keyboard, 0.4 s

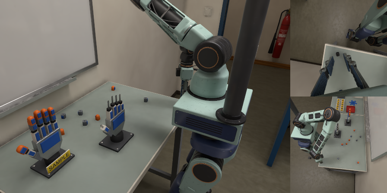R 216 587 1065, 0 100 -1, -2 -1 -100, 38. Base. Camera 644, 0 48 88, 100 -1 0

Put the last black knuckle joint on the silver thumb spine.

> d3 f13 w2
